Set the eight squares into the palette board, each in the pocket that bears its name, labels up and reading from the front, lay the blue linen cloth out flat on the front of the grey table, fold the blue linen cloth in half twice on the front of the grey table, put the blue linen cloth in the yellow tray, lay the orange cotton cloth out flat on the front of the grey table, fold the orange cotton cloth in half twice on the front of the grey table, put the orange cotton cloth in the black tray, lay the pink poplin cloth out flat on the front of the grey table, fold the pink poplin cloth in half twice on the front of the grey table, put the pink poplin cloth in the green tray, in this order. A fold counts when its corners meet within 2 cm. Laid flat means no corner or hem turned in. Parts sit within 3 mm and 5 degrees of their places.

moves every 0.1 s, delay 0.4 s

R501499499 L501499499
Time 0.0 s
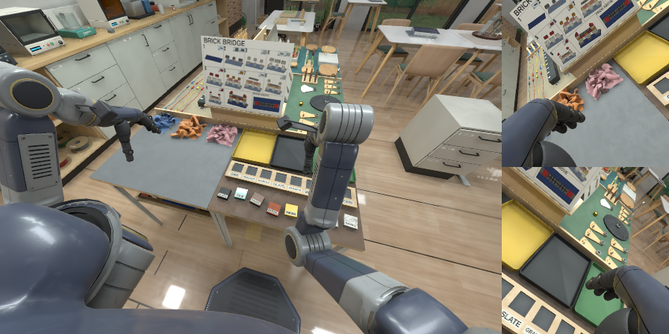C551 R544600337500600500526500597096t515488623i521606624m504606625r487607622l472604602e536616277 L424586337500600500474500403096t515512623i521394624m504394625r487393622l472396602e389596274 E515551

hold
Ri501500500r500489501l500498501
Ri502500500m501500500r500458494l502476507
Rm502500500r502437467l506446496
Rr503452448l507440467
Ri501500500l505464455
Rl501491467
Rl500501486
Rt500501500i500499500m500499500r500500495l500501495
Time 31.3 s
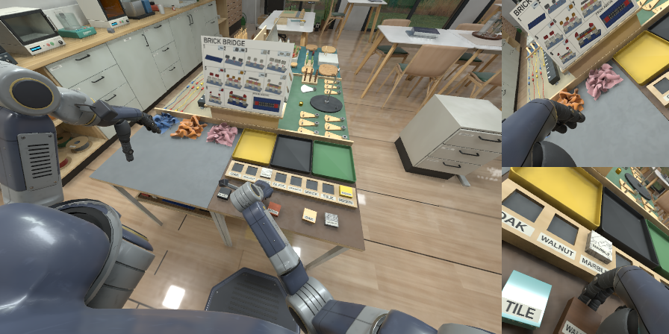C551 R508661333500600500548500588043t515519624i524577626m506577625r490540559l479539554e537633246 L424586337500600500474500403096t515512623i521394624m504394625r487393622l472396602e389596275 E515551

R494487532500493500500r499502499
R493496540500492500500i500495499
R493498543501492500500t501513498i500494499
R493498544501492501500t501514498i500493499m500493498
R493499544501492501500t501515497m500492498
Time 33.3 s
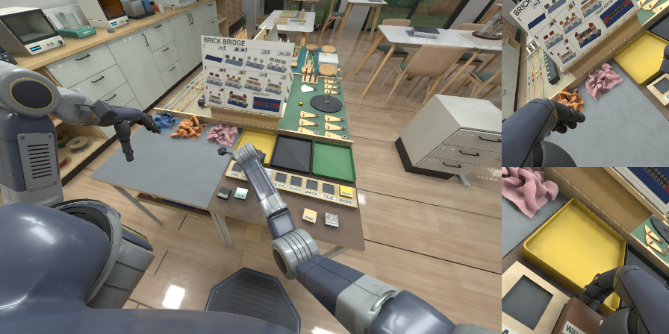C551 R502653368500600503527497596043t515518624i524577625m507576625r490543556l478541551e528617272 L424586337500600500474500403096t515512623i521394624m504394625r487393622l472396602e389596274 E515551

R501501498e497499498
R501501497
R502500496
R503500497
R502501499498500499500
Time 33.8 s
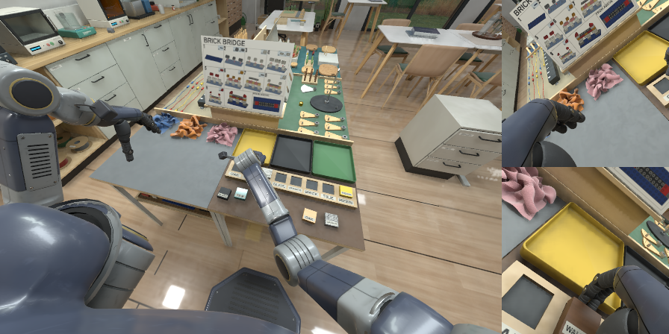C551 R502655368499600508527493596043t515518624i524577625m507576625r490543556l478541551e530620269 L424586337500600500474500403096t515512623i521394624m504394625r487393622l472396602e389596274 E515551

R501501500496500498500
R500501500495501498500t501515497m499492498
R500502501496501498500
R500501500498500498500
Rt502517497
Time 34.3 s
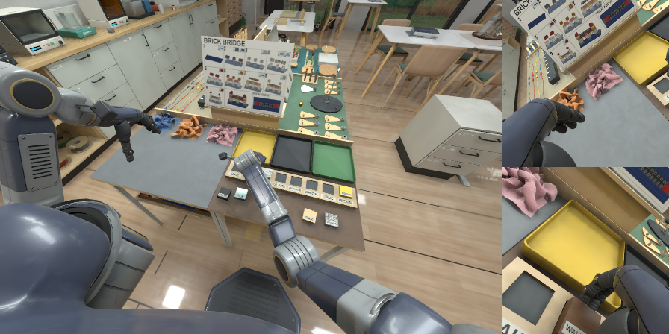C551 R502656368500600506527494596043t516518624i524577625m507576625r490543556l478541551e529620268 L424586337500600500474500403096t515512623i521394624m504394625r487393622l472396602e390596274 E515551

R501501499500500500500i499492499
hold
hold
Rt501509499i500496500m500496499
Rt500501500i501500500m500499500
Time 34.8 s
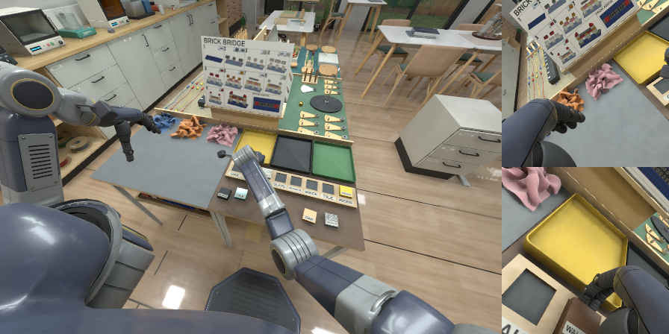C551 R502656368503600501527499596043t515518624i524576625m506576625r490543556l478541551e527617272 L424586337500600500474500403096t515512623i521394624m504394625r487393622l472396602e390596274 E515551

Rt500498500i500501500m500501500
Rt500497500i500503500m500503500
Rt500496500i499504500m500504500
Rt500491500i500508500m500507500r500499502l500499502
Rt499488500i500511500m500508500r501497503l500499504
Rt499487500i500507500r500498506l500499503
Rt500490500i500501500r500499504l501499505
